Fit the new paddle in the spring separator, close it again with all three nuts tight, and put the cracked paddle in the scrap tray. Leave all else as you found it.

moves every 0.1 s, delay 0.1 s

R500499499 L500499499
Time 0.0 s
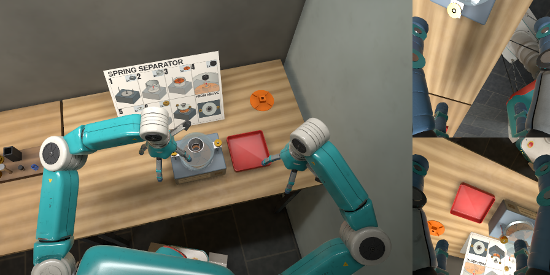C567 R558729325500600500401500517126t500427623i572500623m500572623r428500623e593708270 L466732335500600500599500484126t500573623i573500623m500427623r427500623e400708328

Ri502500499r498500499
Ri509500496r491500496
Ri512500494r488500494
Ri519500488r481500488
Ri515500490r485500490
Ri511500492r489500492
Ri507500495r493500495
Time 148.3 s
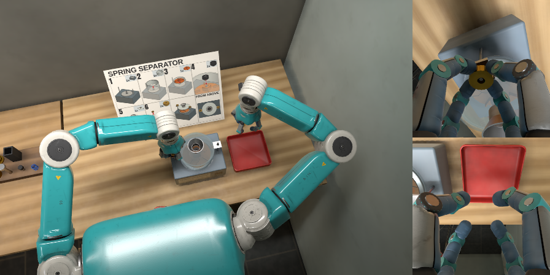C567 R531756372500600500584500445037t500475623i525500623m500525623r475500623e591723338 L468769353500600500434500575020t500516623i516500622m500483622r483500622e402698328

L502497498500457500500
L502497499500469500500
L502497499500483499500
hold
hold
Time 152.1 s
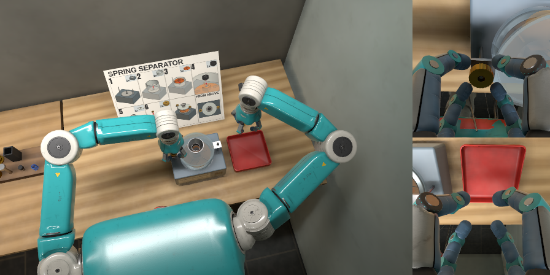C567 R531756372500600500584500445037t500475623i525500623m500525623r475500623e591723338 L468769352500600499566500575035t500524623i524500623m500476623r476500623e399709333

L500498499500550499500
L500498499500550500500
L501499499501550500500
L501499499501550500500
L500499499500551500500
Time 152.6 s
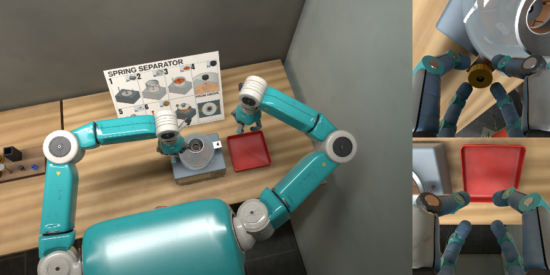C567 R531756372500600500584500445037t500475623i525500623m500525623r475500623e591723338 L468769352500600500600500491035t500524623i524500623m500476623r476500623e398714334

L500499499500551500500
L500499499500550500500
L500499499500550500500
L500499499500550500500
L501499499500551500500
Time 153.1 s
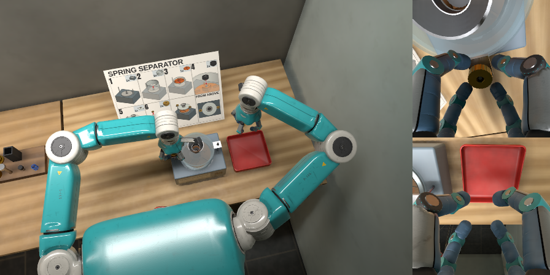C567 R531756372500600500584500445037t500475623i525500623m500525623r475500623e591723338 L468769352500600500552500415035t500524623i524500623m500476623r476500623e398719336

L501499499500550500500e502504501
L500499499500550500500
L499499499500551500500
L499499499500551500500
L500499499500550500500
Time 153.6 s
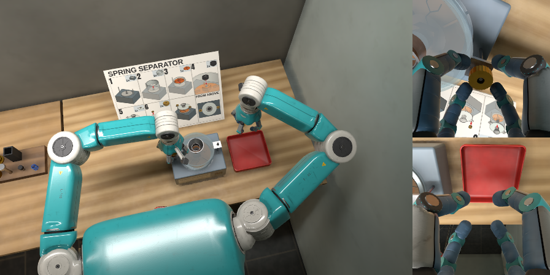C567 R531756372500600500584500445037t500475623i525500623m500525623r475500623e591723338 L468769353500600500462500408035t500524623i524500623m500476623r476500623e398722336

L501498499500550500500
L501498499501545500500
L500498499501536500500
L500499499500523500500
L500499499500510500500
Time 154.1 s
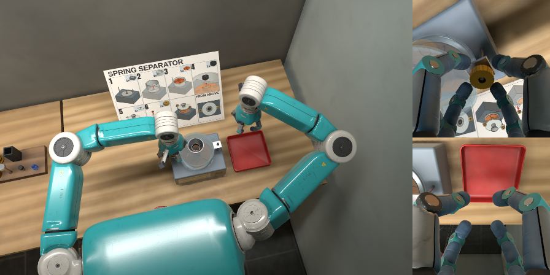C567 R531756372500600500584500445037t500475623i525500623m500525623r475500623e591723338 L468769353500600500410500456035t500524623i524500623m500476623r476500623e398724337

hold
hold
Lt500495500i496500500m500505500r504500500
Li490500500r509500500
Lt500495500i493500500r504500500
Lt500495500m500505500r505500500
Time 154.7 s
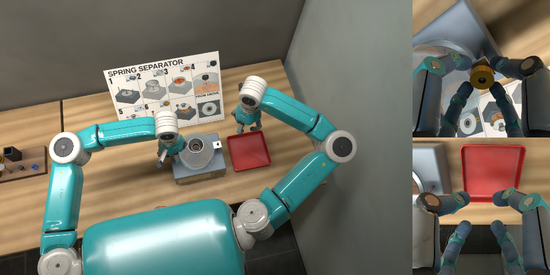C567 R531756372500600500584500445037t500475623i525500623m500525623r475500623e591723338 L468769353500600501409500458027t500520623i519500623m500479623r480500623e398724337

Lt500495500i497500500m500505500r499500500
Lt500499500i499500500m500501500r502500500
Lt500494497i489500495m500510495r512500495
Lt500488493i482500490m500518490r521500489
Li483500491m500517491r519500490
hold
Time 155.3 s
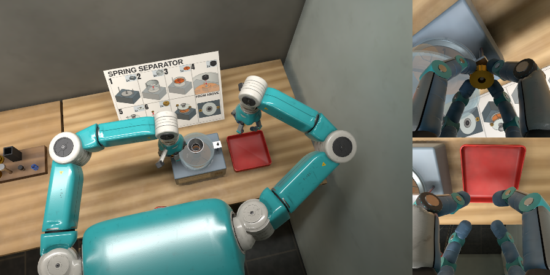C567 R531756372500600500584500445037t500475623i525500623m500525623r475500623e591723338 L468769353500600501410500457021t500517623i516500622m500482623r482500623e398724337

Lt500490495
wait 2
L501498499500492500500
L501498500500483500500
L501498499500474500500
L500498499500465500500t500489494i483500491
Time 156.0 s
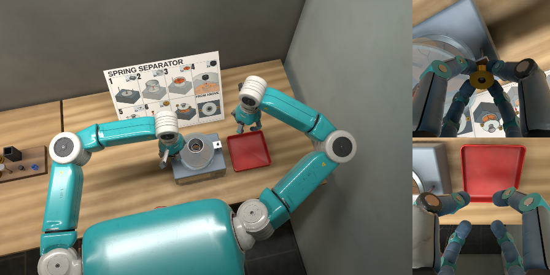C567 R531756372500600500584500445037t500475623i525500623m500525623r475500623e591723338 L468769353500600500422500438021t500517623i516500622m500483622r482500623e398723337

L500499499500457500500i484500491r517500491
L500498499500451500500t500490495i484500492
L500498500500448500500
L500498500500448500500t500489495i483500491m500517491r518500491
L500498499500448500500t500490495i484500492m500515492r517500492
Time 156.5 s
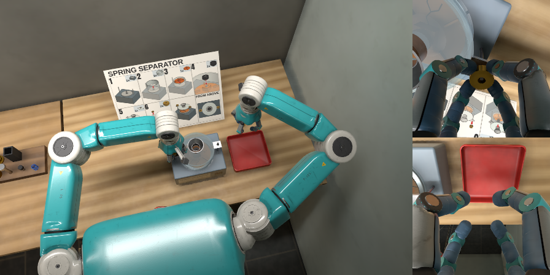C567 R531756372500600500584500445037t500475623i525500623m500525623r475500623e591723338 L468769353500600500498500400021t500517622i516500622m500483622r482500623e398721336

L500498499500447500500
L500498499500447500500e501490498
L500498498500448500500
L500498498500448500500
L500498498500447500500t500488494i482500490m500518491r519500490
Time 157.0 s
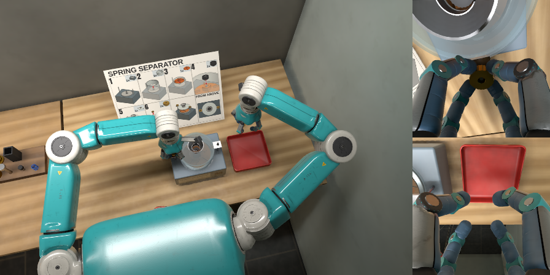C567 R531756372500600500584500445037t500475623i525500623m500525623r475500623e591723338 L468769353500600499582500443021t500517622i516500623m500482622r482500623e398716335

L500498498500448500500t500487493i479500488m500520489r521500488
L500498498500448500500t500485491i477500486m500522487r523500486
L500498498500448500500t500485492r523500487
L500498498500448500500
L500498497500448500500
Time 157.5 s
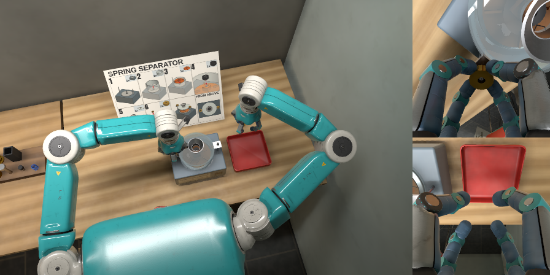C567 R531756372500600500584500445037t500475623i525500623m500525623r475500623e591723338 L468769353500600499594500534021t500516622i516500622m500483622r482500623e398712334

L501498497500448500500
L501498497500448500500
L501498497500447500500e503486495
L501498497500448500500
L501498498500448500500
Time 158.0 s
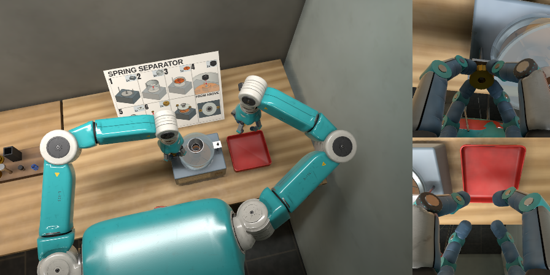C567 R531756372500600500584500445037t500475623i525500623m500525623r475500623e591723338 L468769353500600500525500597021t500517622i516500622m500483622r482500623e399706331

L501498498500448500500
L501498498500448500500
L501498498500448500500
L501498499500448500500
L502498499500448500500
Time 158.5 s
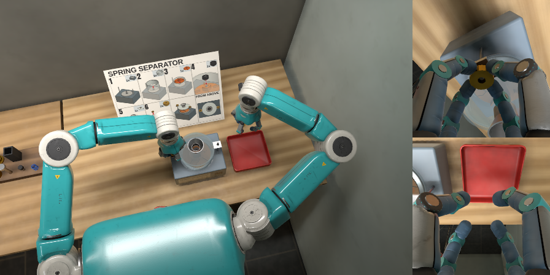C567 R531756372500600500584500445037t500475623i525500623m500525623r475500623e591723338 L468769353500600500434500575020t500517622i516500622m500483622r482500623e402699328

L502498499500449500500t500487493i480500489m500518490r519500489
L501498499500457500500t500486492i478500487m500520489r522500488
L501498499500469500500t500485491i477500486m500521488r523500487
L501498499500483500500
Lt500486493i479500488m500519490r521500489
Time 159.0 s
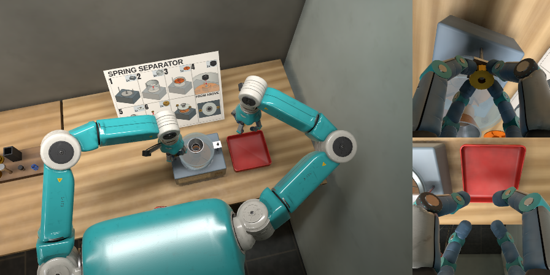C567 R531756372500600500584500445037t500475623i525500623m500525623r475500623e591723338 L468769353500600500402500518020t500517622i516500622m500483622r482500623e404695326

Lt500485492i477500486m500521488r523500487
hold
Lt500488494i482500491m500516492r518500491
Lt500496498i494500497m500506497r506500497
Lt500501500i501500500m500499500r499500500
Lt500502500i502500500m500498500r498500500
Lt500503500i503500500m500497500r497500500
Lt500503500i503500500m500496500r497500500
Lt500503500i503500500m500497500r497500500
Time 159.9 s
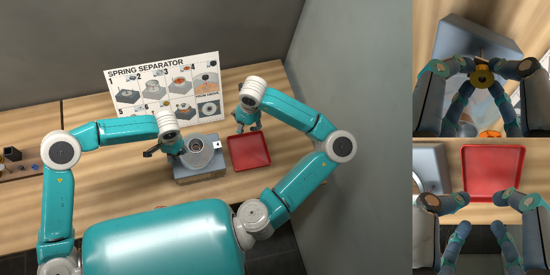C567 R531756372500600500584500445037t500475623i525500623m500525623r475500623e591723338 L468769353500600500401500517026t500520623i519500623m500481622r480500623e404695326

Li504500500
Lt500502500m500498500
Li503500500r499500500
Lr499500500
hold
L500499500500502500500
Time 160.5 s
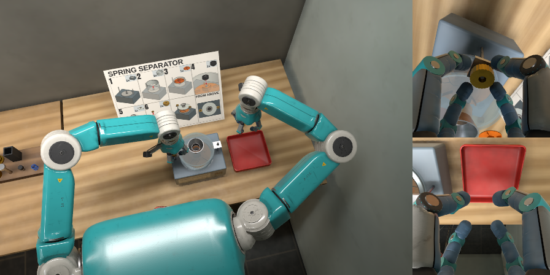C567 R531756372500600500584500445037t500475623i525500623m500525623r475500623e591723338 L469769353500600500401500517034t500523623i524500623m500477622r476500623e404695326

L500499499500511500500t500501500
L500498499500523500500
L500498499500536500500
L501498499500546499500
L500499499500549500500
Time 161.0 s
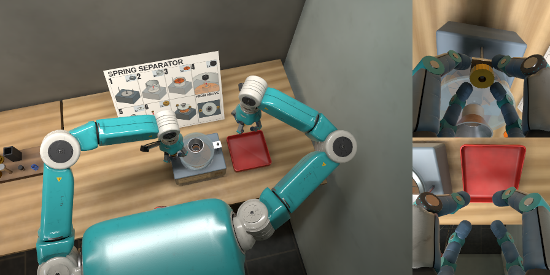C567 R531756372500600500584500445037t500475623i525500623m500525623r475500623e591723338 L469769353500600500417500555035t500524623i524500623m500477622r476500623e402698328

L500499499501550500500
L500499499500550500500
L500499499500551500500
L500499499500551500500
L500498499500551500500
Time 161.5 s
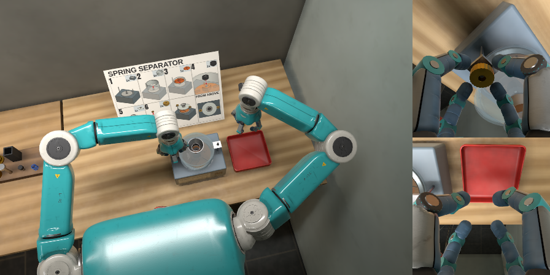C567 R531756372500600500584500445037t500475623i525500623m500525623r475500623e591723338 L469769352500600500495500600035t500524623i524500623m500477622r476500623e400705331

L500499499500550500500
L501499499500550500500
L501499499500551500500e499509503
L500499499500550500500
L500499499500550500500
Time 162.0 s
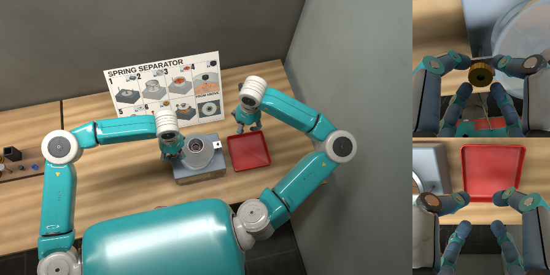C567 R531756372500600500584500445037t500475623i525500623m500525623r475500623e591723338 L468769352500600499578500563035t500524623i524500623m500477622r476500623e399711333

L500498499500551500500
L500499499500551499500
L500499499500550500500
L500499499500550500500
L501498500500551500500
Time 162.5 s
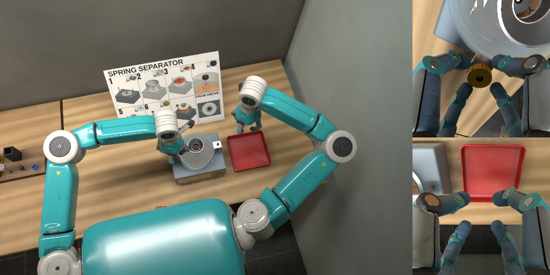C567 R531756372500600500584500445037t500475623i525500623m500525623r475500623e591723338 L468769352500600500597500475035t500524623i524500623m500477622r476500623e398716335

L500499500500551500500
L500499499500550500500
L500499499500550500500
L500499499500550500500
L500498499500550500500
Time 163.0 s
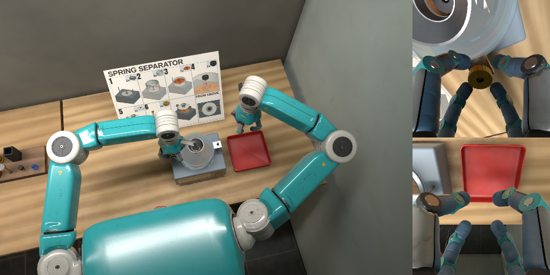C567 R531756372500600500584500445037t500475623i525500623m500525623r475500623e591723338 L468769352499600500537500407035t500524623i524500623m500477622r476500623e398720336

L500498499500551500500
L500499499500551500500
L501499499500550500500
L501499499500551500500
L500499499500549500500
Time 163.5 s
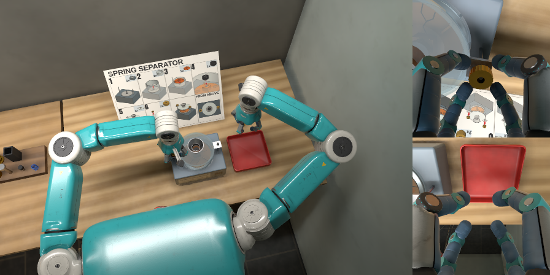C567 R531756372500600500584500445037t500475623i525500623m500525623r475500623e591723338 L468769353500600500447500415035t500524623i524500623m500477622r476500623e399723336

L500499499500541500500
L500499499500531500500
L500498499500517500500
L500498499
hold
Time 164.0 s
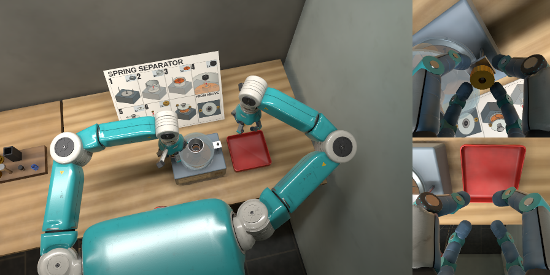C567 R531756372500600500584500445037t500475623i525500623m500525623r475500623e591723338 L468769353500600500410500457035t500524623i524500623m500477622r476500623e398724337

hold
Lt500492500i492500500m500507500r505500500
Lt500490500i491500500m500509500
Lt500496500i495500500m500504500r505500500
Li495500500m500504500r505500500
Lt500496498i495500498m500506498r506500498
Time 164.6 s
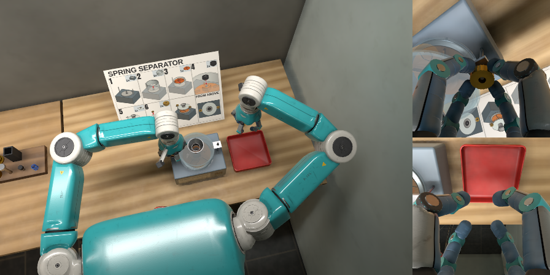C567 R531756372500600500584500445037t500475623i525500623m500525623r475500623e591723338 L468769353500600500410500457025t500519623i518500623m500481623r480500624e398724337

Lt500488495i486500493m500515493r515500493
Lt500484492i480500488m500520488r521500488
Lm500520488
hold
Lt500485492i481500489m500520489r520500489
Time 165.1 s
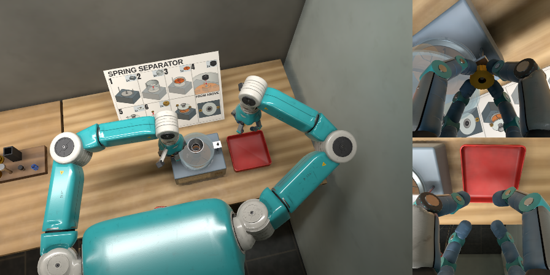C567 R531756372500600500584500445037t500475623i525500623m500525623r475500623e591723338 L468769353500600500410500457021t500517623i516500622m500483622r482500623e398724337

Lm500521488r521500488
Li480500488
hold
L500498499500496500500t500484491i479500487m500522487r522500487
L500498500500489500500i479500488
L500498500501479500500
L500499499501470500500
L500499499500461500500
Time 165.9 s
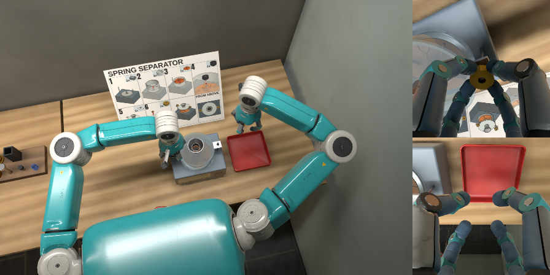C567 R531756372500600500584500445037t500475623i525500623m500525623r475500623e591723338 L468769353500600501426500433021t500517622i516500622m500483622r482500622e398724337

L500498499500453500500
L500498499500449500500e499490498
L499498499500448500500
L499498499500448500500
L499498498500448500500
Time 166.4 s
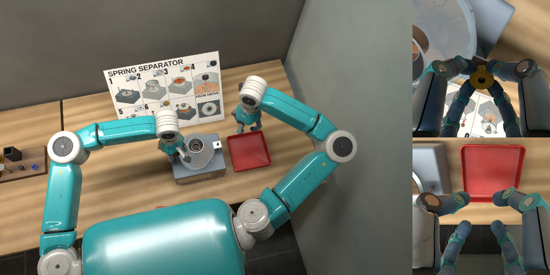C567 R531756372500600500584500445037t500475623i525500623m500525623r475500623e591723338 L468769353500600500508500400020t500517622i516500622m500483622r482500622e398720336

L499498498500447500500
L500498498500448500500
L500498498500448500500
L499498497500448500500
L500498497500448500500
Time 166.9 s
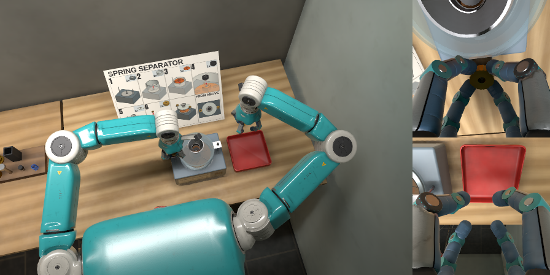C567 R531756372500600500584500445037t500475623i525500623m500525623r475500623e591723338 L468769353500600500587500451021t500517622i516500622m500483622r482500622e398716335

L500498497500448500500
L500498497500448500500
L500498497500448500500
L501498497499448500500
L501498497499448500500
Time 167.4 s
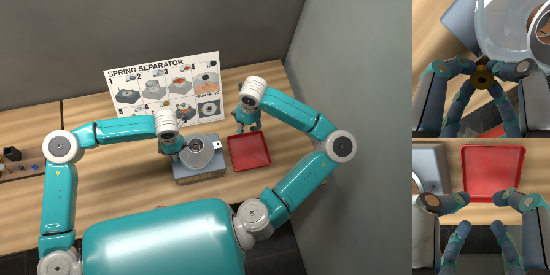C567 R531756372500600500584500445037t500475623i525500623m500525623r475500623e591723338 L468769353500600500590500544020t500517622i516500622m500483622r482500622e398712334

L501498497500448500500
L501498497500448500500
L501498498500448500500e503485494
L502499498500448500500
L502499498500448500500
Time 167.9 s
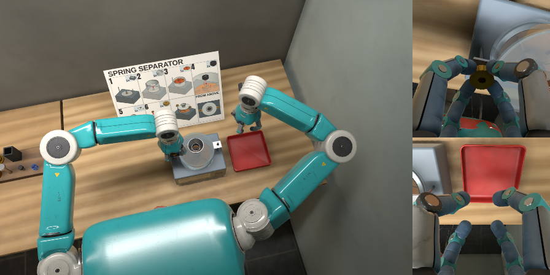C567 R531756372500600500584500445037t500475623i525500623m500525623r475500623e591723338 L468769353500600500515500599020t500517622i516500622m500483622r482500622e400705331

L501499498500447500500
L501498498500448500500m501523486r521500488
L501498498500448500500
L501498498500448499500
L501498499500448500500
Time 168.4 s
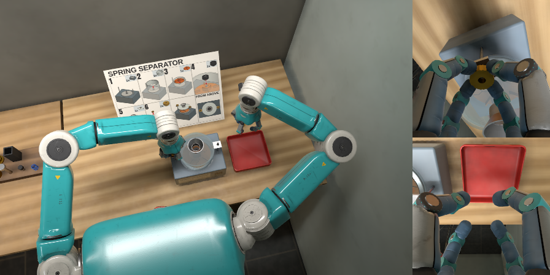C567 R531756372500600500584500445037t500475623i525500623m500525623r475500623e591723338 L468769353500600500427500569020t500517622i516500622m500483622r482500622e402699328

L501498499500453500500m501522487
L501497500500463500500m501522486
L501497499500475500500t500484492m501522487
L501498499500489500500m501523487
Lm501522487
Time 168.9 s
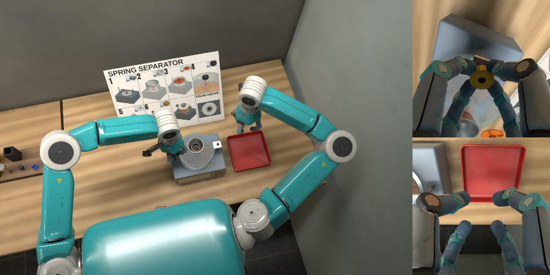C567 R531756372500600500584500445037t500475623i525500623m500525623r475500623e591723338 L468768353500600500401500517020t500517623i516500622m500483622r482500622e404695326

Lt500484491m501522486
Lm501522486
Lm501522487r521501489
Li479501487m501522487
Li479501487m501522487
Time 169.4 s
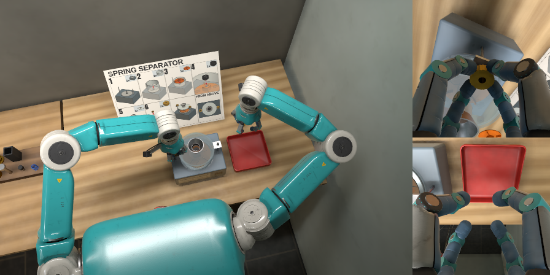C567 R531756372500600500584500445037t500475623i525500623m500525623r475500623e591723338 L468768353500600500401500517020t500517623i516500622m500483622r482500622e404694325

Lm502522487r521501488
L500497499i480501488m502522487r522501488
L500495499i480501488m502522487r522501488
L501493499i480501488m502522487r522501488
L501493500i480501488m502522487r522501488
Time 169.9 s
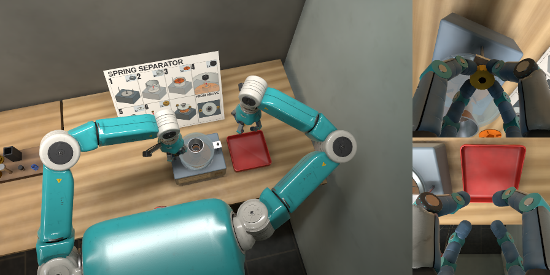C567 R531756372500600500584500445037t500475623i525500623m500525623r475500623e591723338 L468767353500600500401500517020t500517623i516500622m500483622r482500623e404694325

L500493499i480501488m502522487r522501488
L500492499i480501488m502522487r522501488
L500493499i480501488m502522487r522501488
L500493500i480501488m502522487r522501488
L500493500i480501488m502522487r522501488
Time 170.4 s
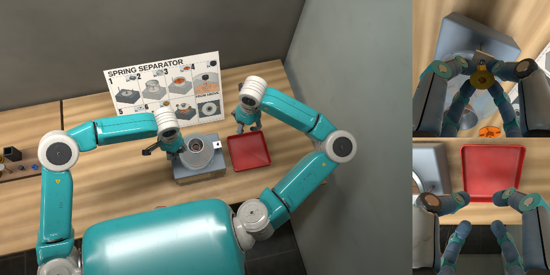C567 R531756372500600500584500445037t500475623i525500623m500525623r475500623e591723338 L469764353500600500401500517020t500517623i515500622m500483622r482500623e404693324

L500492499i480501488m502522487r522501488
L500492499i480501488m502522487r522501488
L500494499i480501488m502522487r522501488
Li480501488m502522487r522501488
L500498499i480501488m502522487r522501488
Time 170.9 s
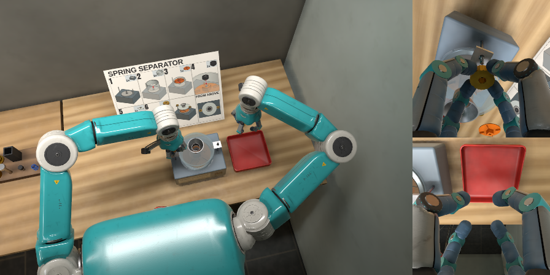C567 R531756372500600500584500445037t500475623i525500623m500525623r475500623e591723338 L468761353500600500401500517020t500517623i515500622m500483622r482500623e404692324

Li480501488m502522487r522501488
Li480501488m502522487r522501488
R499499498t500494500i506500500m500506500r494500500 L498499499i480501488m502522487r522501488
R497499497t500485500i514500500m500515500r486500500 L493498498i480501488m502522487r522501488
R494499496t500485500i515500500m500515500r485500500 L487498496i480501488m502522487r522501488
R490498496 L482498496i480501488m502522487r522501488
R488498495r495500500 L478498495i480501489m502522488r522501488
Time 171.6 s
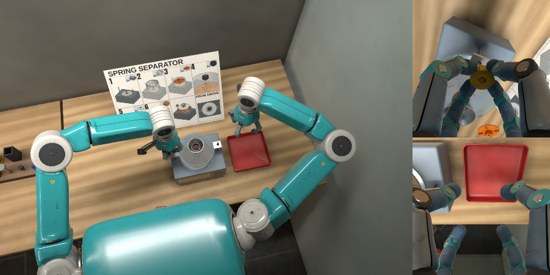C567 R528756371500600500584500445065t500460624i539500623m500539624r461500623e590723339 L463761352500600500401500517020t500517623i515500622m500483622r482500623e399690323

R488498494i502500500 L475498495i480502489m502522488r522502488
R487499493 L472497494i480502489m502522487r522502488
R485499493 L471497493i480502488m502522487r522502488
R484499494 L469498493i480502488m502522487r522502488
R484499494e491494507 L467499493i480502488m502522486r522502487
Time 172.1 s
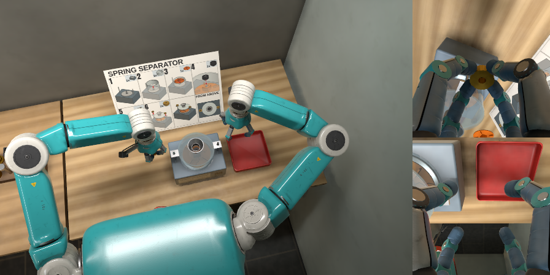C567 R522756369500600500584500445068t500459624i541500623m500541623r460500623e587723343 L450760349500600500401500517020t500517622i516500622m500483622r482500622e388688321

R483499494e491491506 L466499493i480502488m502523486r522502487
R481498493 L466498492i480502489m502522487r522502488
R481498492 L465498492i480502489m502522487r522502488
R481499492 L464498493i480502488m502522487r522502488
R480499492 L463499493i480502488m502522487r522502488
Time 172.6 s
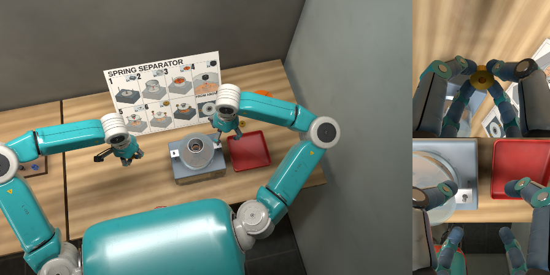C567 R511756365500600500584500445068t500459624i541500623m500541623r460500623e579721349 L429760346500600500401500517020t500517622i516500622m500483622r482500622e367688313

R479499491 L463498492i480502488m502522487r521502488
R480498492 L463498492i480502488m502522487r522502488
R481498492 L463498493i480502489m502522487r522502488
R481498493 L463499493i480502489m502522487r522502488
R481499493 L464498494i480502489m502522487r522502488
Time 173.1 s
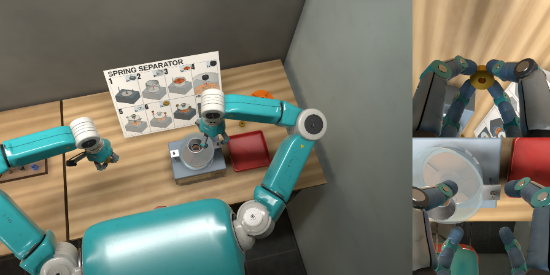C567 R500756361500600500584500445068t500459624i541500623m500541623r460500623e570721355 L409760342500600500401500517020t500517622i516500622m500483622r482500622e351690302

R482499493 L466498494i480502488m502522487r522502488e478504477
R483499493 L468498493i480502488m502522487r521502488
R485499493 L471498493i480502488m502522487r521502488
R486500493 L471499494i480502489m502522487r522502488
R487502494501500501500 L474499496i480502489m502522487r522502488
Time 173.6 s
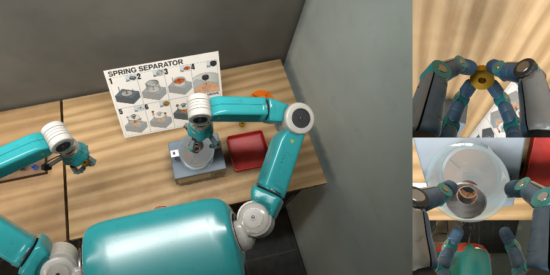C567 R492756358500600500584500445068t500459624i541500623m500541623r460500623e563720358 L394760340500600500401500517020t500517622i516500622m500483622r482500622e341693293

R489504495 L477498496i480502489m502522487r522502488
R493506496 L480498496i480502489m502522487r522502488
R496507498 L483499496i480502489m502522487r521502488
R499506499 L487499497i480502489m502522487r521502488
Li480502489m502522487r521502488
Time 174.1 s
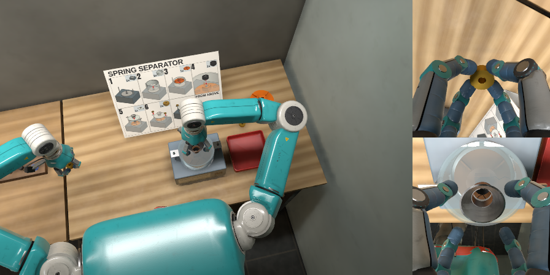C567 R487760357499600500584501445068t500459624i541500623m500541623r460500623e558721360 L382760338500600500401500517020t500517622i516500622m500483622r482500622e335697284

Li480502489m502522487r522502488
Li480502489m502522487r522502488
Li480502489m502522487r521502488
R500499499 Li480502489m502522487r521502488
R500502500 Li480502489m502522487r521502488
R500504500 Li480502489m502522487r521502488
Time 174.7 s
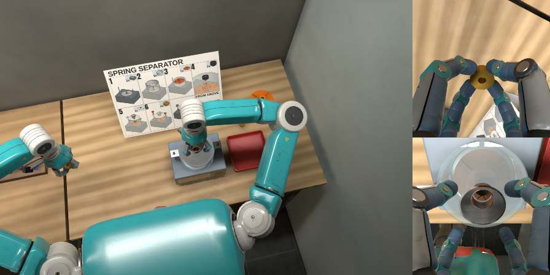C567 R487761357499600501584501445068t500459624i541500623m500541623r460500623e558722360 L381760338500600500401500517020t500517622i516500622m500483622r482500622e334697283

R501505499 L500499499i480502489m502522487r521502488
R501504498 Li480502489m502522487r521502488
R501504499 Li480502489m502522487r521502488
R500505499 Li480502489m502522487r521502488
R500505499 Li480502489m502522487r521502488
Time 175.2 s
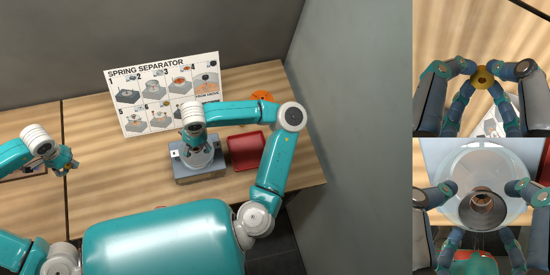C567 R487763357499600501584501445068t500459624i541500623m500541623r460500623e559723360 L381760338500600500401500517020t500517622i516500622m500483622r482500622e334697283

R500504499499500500500 Li480502489m502522487r521502488
R500504499 Lt501484491i480502489m502522487r521502488
R500505499 Li480502489m502522487r521502488
R501505499 Li480502489m503522487r521502488
R501504499 Li480502489m503522487r521502488
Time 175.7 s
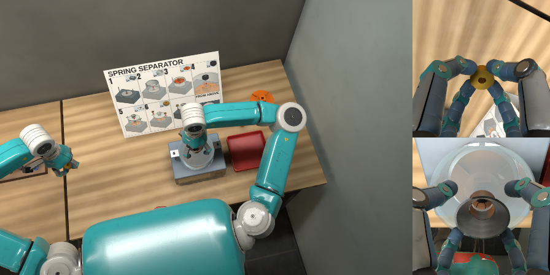C567 R487767357499600500584500445068t500459624i541500623m500541623r460500623e559726361 L381760338500600500401500517020t500517622i516500622m500483622r482500622e334697283

R500504499 Li480502489m503522487r521502488
R500504499 Li480502489m503522487r521502488
R500504499 Li480502489m503522487r521502488
R500503499 Li480502489m503522487r521502488
Li480502489m503522487r521502488
